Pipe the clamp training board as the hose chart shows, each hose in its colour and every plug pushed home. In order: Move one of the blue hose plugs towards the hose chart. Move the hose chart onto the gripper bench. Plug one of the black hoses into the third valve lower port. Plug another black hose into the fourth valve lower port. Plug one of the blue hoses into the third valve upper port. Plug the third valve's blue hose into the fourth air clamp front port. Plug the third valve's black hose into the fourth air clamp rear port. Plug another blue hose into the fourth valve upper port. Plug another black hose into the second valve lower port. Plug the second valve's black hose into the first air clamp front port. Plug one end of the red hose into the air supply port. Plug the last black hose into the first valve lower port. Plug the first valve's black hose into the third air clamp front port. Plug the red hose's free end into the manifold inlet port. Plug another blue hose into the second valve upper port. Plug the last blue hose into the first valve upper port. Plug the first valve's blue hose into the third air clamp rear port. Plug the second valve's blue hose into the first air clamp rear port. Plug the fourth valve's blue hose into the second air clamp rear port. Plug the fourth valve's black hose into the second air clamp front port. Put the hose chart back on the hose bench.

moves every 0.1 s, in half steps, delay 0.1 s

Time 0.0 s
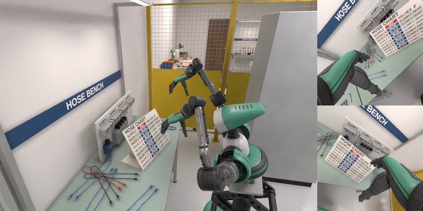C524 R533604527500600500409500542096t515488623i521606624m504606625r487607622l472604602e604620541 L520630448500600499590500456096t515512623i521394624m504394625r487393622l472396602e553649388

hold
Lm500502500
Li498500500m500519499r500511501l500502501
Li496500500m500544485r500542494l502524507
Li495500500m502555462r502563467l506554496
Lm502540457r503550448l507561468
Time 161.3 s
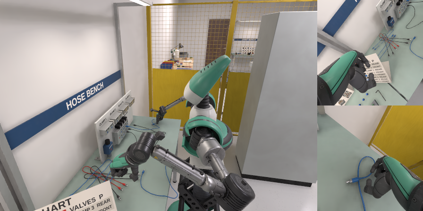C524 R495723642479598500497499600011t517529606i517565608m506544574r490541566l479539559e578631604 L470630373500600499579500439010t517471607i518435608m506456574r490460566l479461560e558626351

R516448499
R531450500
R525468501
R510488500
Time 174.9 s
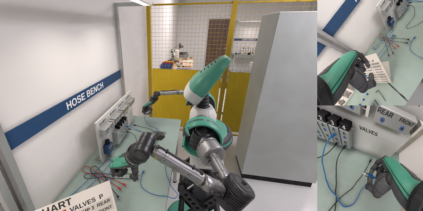C524 R472690626502594466408516537000t517536606i519556608m506545563r490542556l478542551e571630605 L470630373499600499579500439010t517471607i518435608m506456574r490460566l479461560e558626351

R476448521493558497500
R476456521494558501500
R474464520495556503500
R475466518495556505500
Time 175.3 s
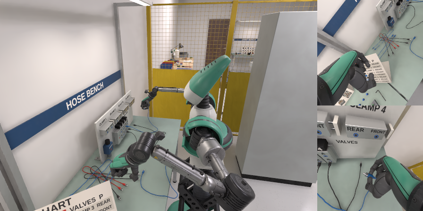C524 R466680630488592464430518569000t517536606i519556608m506545563r490542556l478542551e570629605 L470630373499600499579500439010t517471607i518435608m506456574r490460566l479461560e558626351

R477472517493556506500
R479476517491556508500
R479480515492556510500e490494500
R478480513492556512500
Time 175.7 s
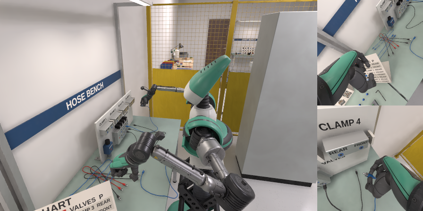C524 R461675634469589467461520590000t517536606i519556608m506545563r490542556l478542551e568629605 L470630373499600499579500439010t517471607i518435608m506456574r490460566l479461560e558626351

R478482511492556512500
R479488508492556512500
R479490508493556514500
R479492507493554514500
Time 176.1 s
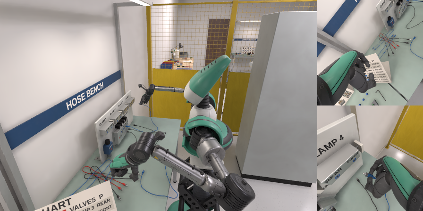C524 R456672636451584479497523597000t517536606i519556608m506545563r490542556l478542551e565629604 L470630373499600499579500439010t517471607i518435608m506456574r490460566l479461560e558626351

R481496506492550512500
R480498504494542509500
R477500505497528507500
R477502505499516504500
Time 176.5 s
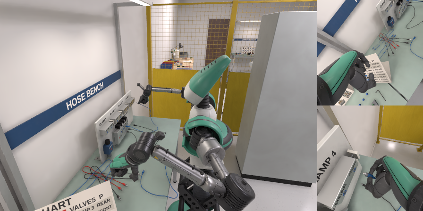C524 R451671638440580491523528593000t517536606i519556608m506545563r490542556l478542551e558631603 L470630373499600499579500439010t517471607i518435608m506456574r490460566l479461560e558626351

R484502503500508502500
hold
R500498500
hold
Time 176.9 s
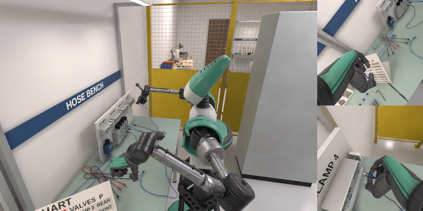C524 R449672638439579494526528592000t517536606i519556608m506545563r490542556l478542551e556632603 L469630373499600499579500439010t517471607i518435608m506456574r490460566l479461560e558626351

hold
hold
R496500501
R492500502
R490500502498500502500
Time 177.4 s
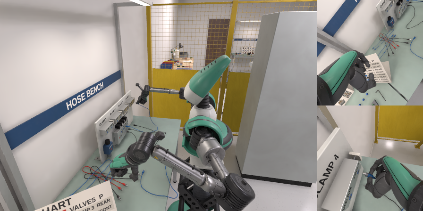C524 R448672638439579493526528592000t517536606i519556608m506545563r490542556l478542551e555632603 L470630373499600499579500439010t517471607i518435608m506456574r490460566l479461560e558626351

R490500502
R493498504
R492496502
R492498502
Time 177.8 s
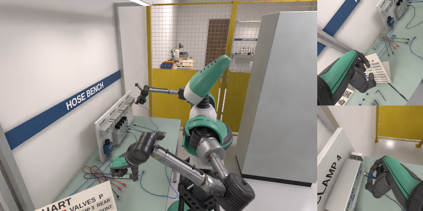C524 R446671639438578493526529592000t517536606i519556608m506545563r490542556l478542551e553632602 L470630373499600499579500439010t517471607i518435608m506456574r490460566l479461560e558626351

R492500502
R492500502
R493498504
R495494503
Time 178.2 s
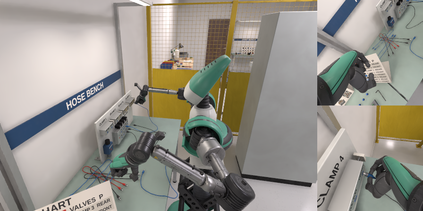C524 R445672639439579493526529592000t517536606i519556608m506545563r490542556l478542551e552633602 L470630373499600499579500439010t517471607i518435608m506456574r490460566l479461560e558626351

R497490503
R496488501
R496488501
R496486501
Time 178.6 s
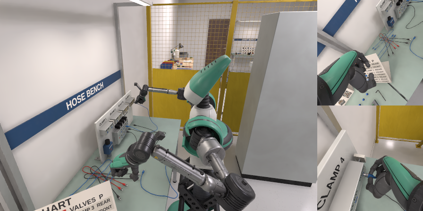C524 R445671640439579493526529592000t515536606i519556608m506545563r490542556l478542551e551633602 L470630373499600499579500439010t517471607i518435608m506456574r490460566l479461560e558626351

R496484501
R496482501
R494482501
Rt507519488i504481486r499501500
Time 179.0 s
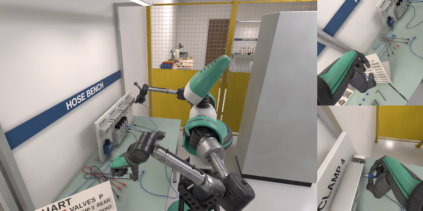C524 R445670640439579493526529592000t514536606i519556608m506545563r490542556l478542551e551632602 L470630374499600499579500439010t517471607i518435608m506456574r490460566l479461560e558626351

hold
Rt507521487i505479485
hold
hold
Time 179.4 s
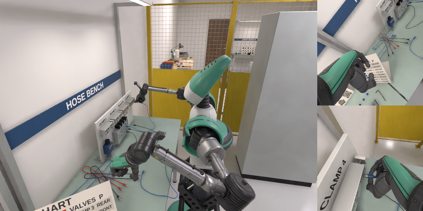C524 R445669640439579493526528592000t514536607i518556609m506545563r490543556l478542551e551632601 L470630373499600499579500439010t517471607i518435608m506456574r490460566l479461560e558626351

hold
R490492500
R486494501
R482494502
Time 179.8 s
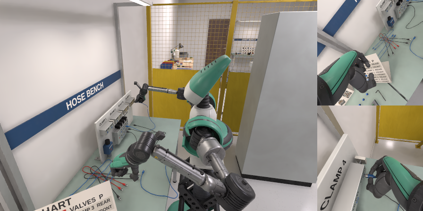C524 R445669641439579493526529592000t514536607i518556609m506545563r490543556l478542551e550632601 L470630373499600499579500439010t517471607i518435608m506456574r490460566l479461560e558626351

R480494502
R476496503
R474496503
hold
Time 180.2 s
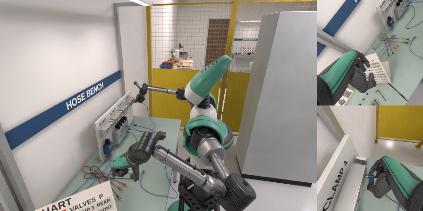C524 R444668641439579493527528592000t511536606i518556609m506545563r490543556l478542551e548633600 L470630373499600499579500439010t517471607i518435608m506456574r490460566l479461560e558626351

hold
R486496501
R492498500
R497498497
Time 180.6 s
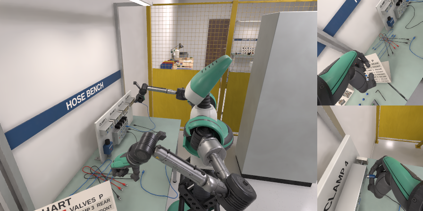C524 R443668641439579493527528592000t511536606i518556609m506545563r490543556l478542551e548633601 L470630373499600499579500439010t517471607i518435608m506456574r490460566l479461560e558626351

R501496496
hold
hold
hold
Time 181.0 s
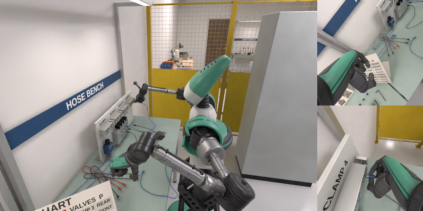C524 R444669641439579493526528592000t512536606i518556609m506545563r490543556l478542551e550632601 L470630373499600499580500439010t517471607i518435608m506456574r490460566l479461560e558626351

R497496496
R495496495
hold
hold
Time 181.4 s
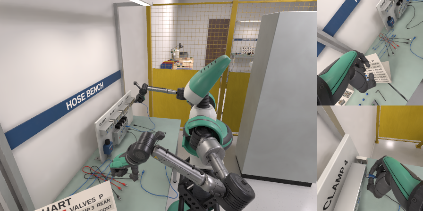C524 R444669640439579493526528592000t513536606i518556609m506545563r490543556l478542551e550632601 L470630373499600499579500439010t517471607i518435608m506456574r490460566l479461560e558626351

hold
R491496498
R487496499
R484494499
R480494500
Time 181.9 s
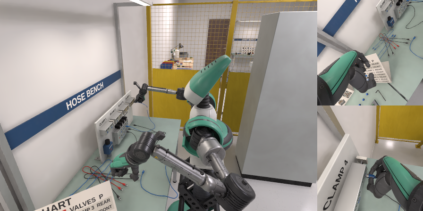C524 R444669640439579493527529592000t513536606i518556609m506545563r490543556l478542551e549633601 L470630373499600499579500439010t517471607i518435608m506456574r490460566l479461560e558626351

R478496501
R480496500
hold
R482496500
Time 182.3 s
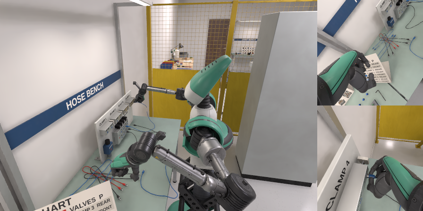C524 R443668641439579493527529592000t512536606i518556609m506545563r490543556l478542551e547633600 L470630373499600499579500439010t517471607i518435608m506456574r490460566l479461560e558626351

hold
R482496500
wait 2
R487496499
R493496497
R497496497
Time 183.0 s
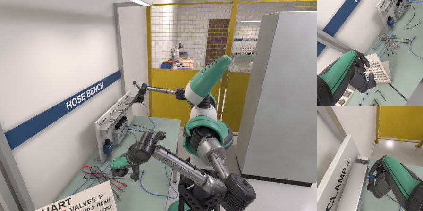C524 R442668641439579493527529592000t512536606i518556609m506545563r490543556l478542551e548633601 L470630373499600499579500439010t517471607i518435608m506456574r490460566l479461560e558626351

R501496496
R501496496
hold
hold
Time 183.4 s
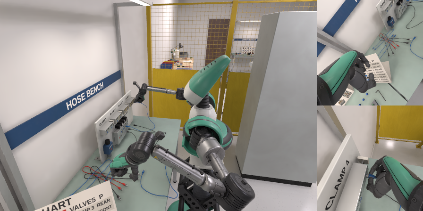C524 R443668640439579493526529592000t514536606i518556609m506545563r490543556l478542551e549633601 L470630373500600499580500439010t517471607i518435608m506456574r490460566l479461560e558626351

R499496496t506519489i505480486m500500501l500500501
Rt504509495i502491493m500499505r500499502
Rt504498499i500504497m500499508r500499505l501498505
Rt503493501i499508498m500499506r500498505l501497507
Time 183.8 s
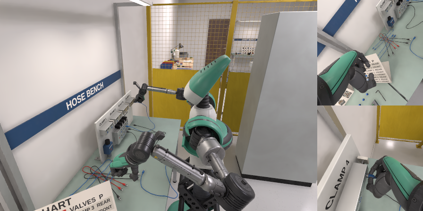C524 R443668640438578493526529592000t516536606i518558609m506544568r490542558l478541553e549633601 L470630373499600499579500439010t517471607i518435608m506456574r490460566l479461560e558626351

Rt502491502i499509499l501498506
Rt500494501m500500502r500500502l500499504
Rt500498500i500502500m500500502r500500502
Ri500499500m500500504
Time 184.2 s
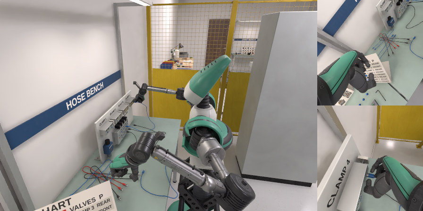C524 R443668640438578493526529592012t517528607i517566608m506544572r490541563l478539559e549633601 L470630373499600499579500439010t517471607i518435608m506456574r490460566l479461560e558626351

R510494500r500500502
R524482499r500500502
R538472496505496503500
R545468492513488505500r500499501
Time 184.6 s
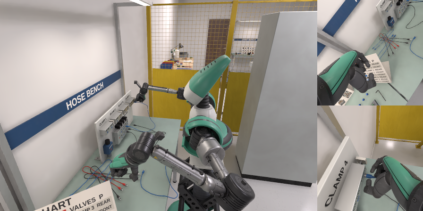C524 R447665640438578493525528593011t517528607i517565608m506544575r490541565l478539559e554631602 L469630373500600499579500439010t517471607i518435608m506456574r490460566l479461560e558626351

R548464488526478509500r500499501
R548456484535468511500
R547454482540462514500
R545456480542460514500
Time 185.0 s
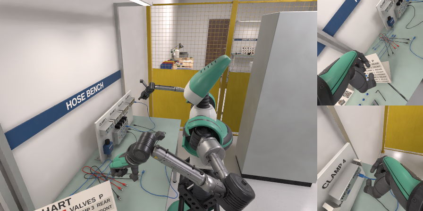C524 R456656637433574498504507600011t517528607i517565608m506544575r490540566l478539559e573627605 L470630373500600499579500439010t517471607i518435608m506456574r490460566l479461560e558626351

R542458477543458511500
R538456476541458512500
R536456476541458512500
R538458476541458510500e575476478
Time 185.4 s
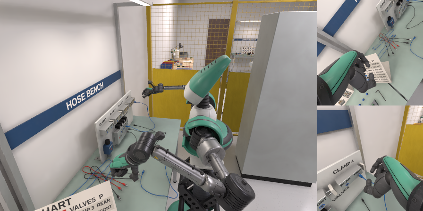C524 R464647632427569500476476594011t517528607i517565608m506544575r490540566l478539559e590619602 L470630373500600499579500439010t517471607i518435608m506456574r490460566l479461560e558626351

R537462474540456508500e568480475
R535464472541456510500e560482475
R533470471540456508500
R530470469539456508500
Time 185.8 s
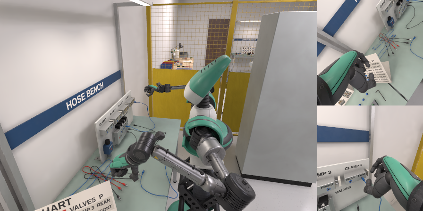C524 R471640626424565497453449572011t517528607i517565608m506544575r490540566l478539559e603615597 L470630373499600499579500439010t517471607i518435608m506456574r490460566l479461560e558626351

R528474469538456506500
R528478468538454506500
R526480468540454504500
R524484468538454504500
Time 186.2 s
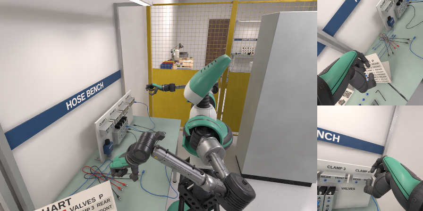C524 R477635619424564491437431537011t517528607i517565608m506544575r490540566l478539559e610614593 L470630373499600499579500439010t517471607i518435608m506456574r490460566l479461560e558626351

R522486467538454504500
R521490465538454504500
R519494465538454504500
R517500466537452502500
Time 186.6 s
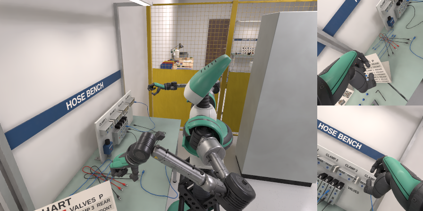C524 R482634612426566484434425496011t517528607i517565608m506544575r490540566l478539559e611614593 L470630373499600499579500439010t517471607i518435608m506456574r490460566l479461560e558626351

R517506464535452503500
R515510464535452501500
R515514464535452501500
R515518464535450501500
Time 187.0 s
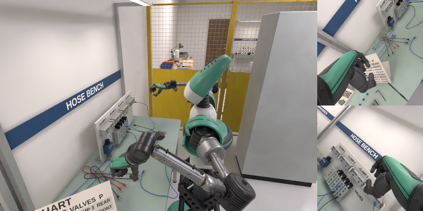C524 R486636604432570478443431456011t517528607i517565608m506544575r490540566l478539559e607614595 L470630373499600499579500439010t517471607i518435608m506456574r490460566l479461560e558626351

R513524463535450501500
R511528463535450499500
R511532465532450497500
R511538465532450497500
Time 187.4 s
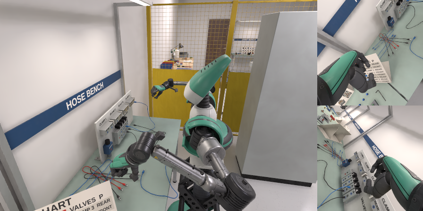C524 R489641597440575474461444427011t517528607i517565608m506544575r490540566l478539559e602615598 L470630373499600499579500439010t517471607i518435608m506456574r490460566l479461560e558626351

R509540463532450497500
R507544464532450495500
R507550464532450495500
R507556464531448493500
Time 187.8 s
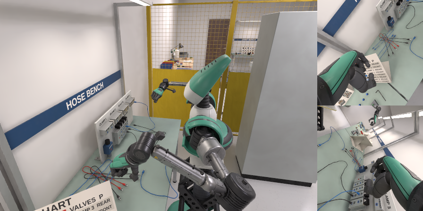C524 R491651589452584473495466406011t517528607i517565608m506544575r490540566l478539559e591618602 L470630373499600499579500439010t517471607i518435608m506456574r490460566l479461560e558626351

R507560464531448493500
R505562464529448492500
R505564464529450490500
R506566462529450490500
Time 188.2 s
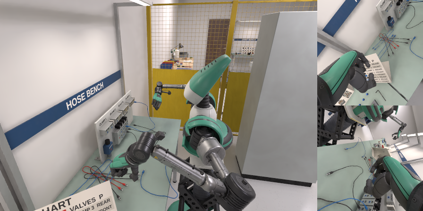C524 R493665582467591476529486405011t517528607i517565608m506544575r490540566l478539559e580623604 L470630373499600499579500439010t517471607i518435608m506456574r490460566l479461560e558626351

R507570464530448487500
R505572466530448486500
R504576469530450486500
R504578471530450486500e435530493
